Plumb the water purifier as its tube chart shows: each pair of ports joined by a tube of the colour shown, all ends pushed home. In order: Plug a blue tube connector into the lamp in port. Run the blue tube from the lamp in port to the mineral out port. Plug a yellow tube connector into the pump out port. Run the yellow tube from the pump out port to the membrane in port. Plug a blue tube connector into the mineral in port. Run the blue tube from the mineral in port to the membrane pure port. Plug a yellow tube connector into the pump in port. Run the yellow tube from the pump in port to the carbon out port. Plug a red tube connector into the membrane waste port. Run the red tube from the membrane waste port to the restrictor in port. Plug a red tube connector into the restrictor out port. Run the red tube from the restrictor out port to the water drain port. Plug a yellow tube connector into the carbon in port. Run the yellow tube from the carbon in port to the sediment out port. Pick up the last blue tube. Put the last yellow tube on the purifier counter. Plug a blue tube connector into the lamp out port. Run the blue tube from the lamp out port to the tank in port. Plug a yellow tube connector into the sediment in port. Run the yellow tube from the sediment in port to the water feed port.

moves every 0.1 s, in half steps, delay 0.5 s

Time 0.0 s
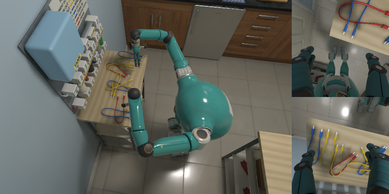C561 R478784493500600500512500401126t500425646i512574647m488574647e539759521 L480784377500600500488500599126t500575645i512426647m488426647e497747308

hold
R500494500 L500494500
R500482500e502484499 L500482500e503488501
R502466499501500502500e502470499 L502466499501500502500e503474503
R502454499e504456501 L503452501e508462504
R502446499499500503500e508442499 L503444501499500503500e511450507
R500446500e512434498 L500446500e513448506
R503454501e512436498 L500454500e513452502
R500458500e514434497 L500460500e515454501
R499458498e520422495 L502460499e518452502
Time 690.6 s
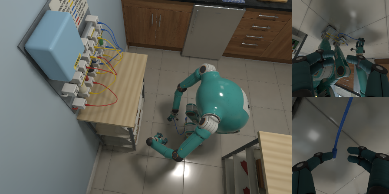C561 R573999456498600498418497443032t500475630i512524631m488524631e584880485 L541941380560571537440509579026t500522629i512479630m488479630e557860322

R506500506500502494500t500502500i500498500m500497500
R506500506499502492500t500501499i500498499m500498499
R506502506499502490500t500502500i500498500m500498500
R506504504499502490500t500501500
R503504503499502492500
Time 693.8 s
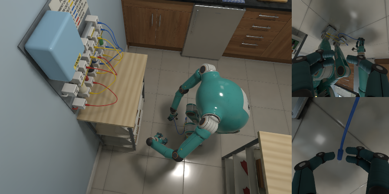C561 R576999458510599497416507446023t500479629i512520630m488520630e588882481 L541941380560571537440509579026t500522629i512479630m488479630e557860322

hold
hold
hold
hold
hold
hold
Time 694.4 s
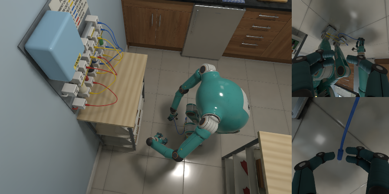C561 R576999459510599497416507446023t500479629i512520630m488520630e588882481 L541941380560571537440509579026t500522629i512479630m488479630e557860322

hold
hold
hold
hold
hold
hold
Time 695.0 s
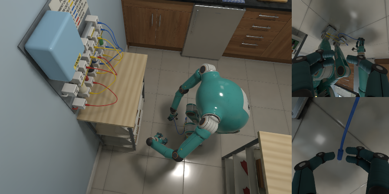C561 R576999459510599497416507446023t500479629i512520630m488520630e588882481 L541941380560571537440509579026t500522629i512479630m488479630e557860322

hold
hold
hold
hold
hold
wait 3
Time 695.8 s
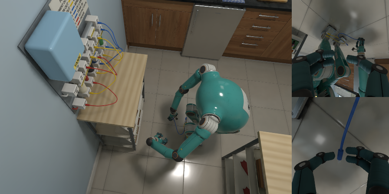C561 R576999459510599497416507446023t500479629i512520630m488520630e588882481 L541941380560571537440509579026t500522629i512479630m488479630e557860322

hold
hold
hold
hold
hold
hold
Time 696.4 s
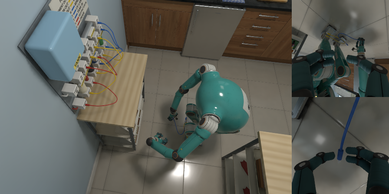C561 R576999459510599497416507446023t500479629i512520630m488520630e588882481 L541941380560571537440509579026t500522629i512479630m488479630e557860322

hold
hold
hold
hold
hold
hold
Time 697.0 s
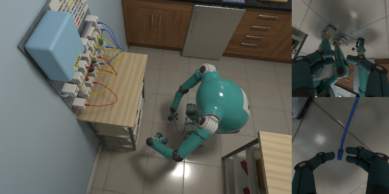C561 R576999459510599497416507446023t500479629i512520630m488520630e588882481 L541941380560571537440509579026t500522629i512479630m488479630e557860322

hold
hold
hold
hold
hold
hold
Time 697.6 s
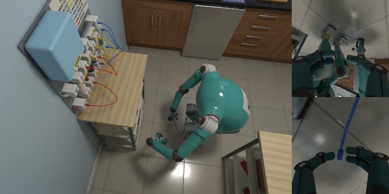C561 R576999459510599497416507446023t500479629i512520630m488520630e588882481 L541941380560571537440509579026t500522629i512479630m488479630e557860322

hold
hold
hold
hold
hold
hold
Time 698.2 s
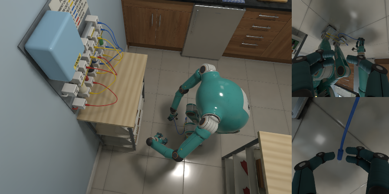C561 R576999459510599497416507446023t500479629i512520630m488520630e588882481 L541941380560571537440509579026t500522629i512479630m488479630e557860322

hold
hold
hold
hold
hold
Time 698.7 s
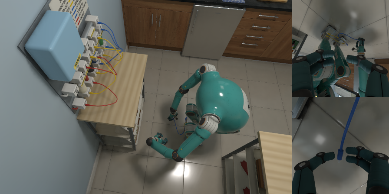C561 R576999459510599497416507446023t500479629i512520630m488520630e588882481 L541941380560571537440509579026t500522629i512479630m488479630e557860322

hold
hold
hold
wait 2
Rt500503500i500496500m500496500
Rt500504500
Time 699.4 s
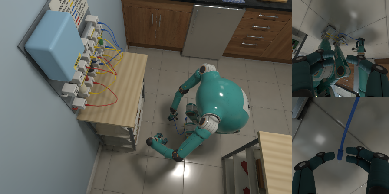C561 R576999459510599497416507446023t500479629i512520630m488520630e588882481 L541941380560571537440509579026t500522629i512479630m488479630e557860322

Rt500504500i500495500m500496500
Rt500504500m500497500
Rt500500499i500499500m500499500
Rt500501500i500499500m500498500
Rt500500499i500499500m500499500
Rt500503499i500497499m500497499
Rt500501500i500499500m500499500
Rt500502499i500498499m500498499
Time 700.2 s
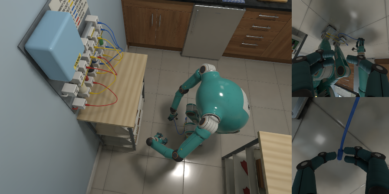C561 R576999459510599497416507446014t500484630i512515630m488515630e588882481 L541941380560571537440509579026t500522629i512479630m488479630e557860322

Rt500504499i500497499m500497499
Rt500503499
Rt500501500i500499500m500499500
R500500500499500498500t500501500i500498500
Rm500499501
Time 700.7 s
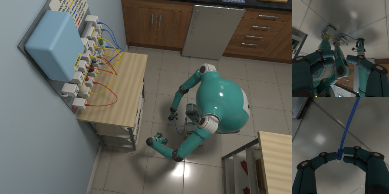C561 R576999458510599497416507446011t500485629i512513630m488513630e588882481 L541941380560571537440509579026t500522629i512479630m488479630e557860322

Rm500499500
Rt500502499i500498499m500498500
Ri500497499
Rt500503499
Rm500498499
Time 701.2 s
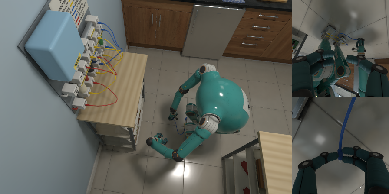C561 R576999459511599496416507446007t500487628i512512630m488511629e588883481 L541941380560571537440509579026t500522629i512479630m488479630e557860322

Rt500504498i500496498m500497499
hold
hold
hold
Rt500505498
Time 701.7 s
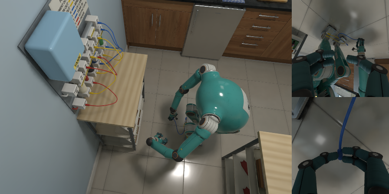C561 R576999459511599496416507446007t500487629i512512630m488511630e588883481 L541941380560571537440509579026t500522629i512479630m488479630e557860322

hold
Ri500495498
Rt500505497
hold
Rm500496498
hold
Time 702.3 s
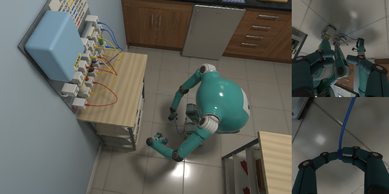C561 R576999458511599496416507446007t500487629i512512630m488511630e588883481 L541941380560571537440509579026t500522629i512479630m488479630e557860322

hold
hold
Rt500506496
hold
hold
hold
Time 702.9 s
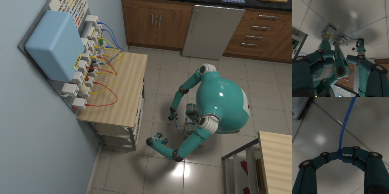C561 R576999458511599496416507446006t500488630i512511631m488511630e588883481 L541941380560571537440509579026t500522629i512479630m488479630e557860322

hold
hold
hold
hold
hold
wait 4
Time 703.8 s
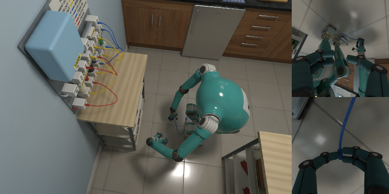C561 R576999459511599496416507446006t500488630i512511631m488511630e588883481 L541941380560571537440509579026t500522629i512479630m488479630e557860322

hold
hold
hold
hold
hold
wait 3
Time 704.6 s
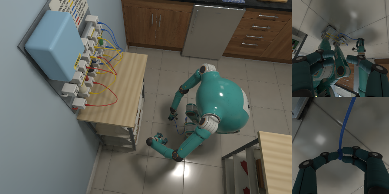C561 R576999458511599496416507446006t500488630i512511631m488511630e588883481 L541941380560571537440509579026t500522629i512479630m488479630e557860322

Ri500494497m500497499
hold
hold
hold
hold
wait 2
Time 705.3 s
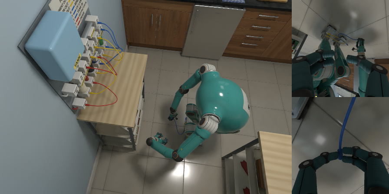C561 R576999458511599496416507446006t500488629i512512631m488511630e588883481 L541941380560571537440509579026t500522629i512479630m488479630e557860322

hold
hold
hold
hold
hold
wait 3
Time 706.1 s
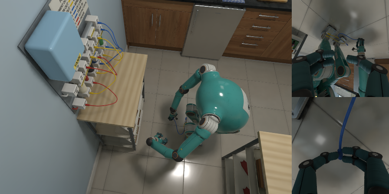C561 R576999458511599496416507446006t500488629i512512631m488511630e588883481 L541941380560571537440509579026t500522629i512479630m488479630e557860322

hold
hold
hold
hold
hold
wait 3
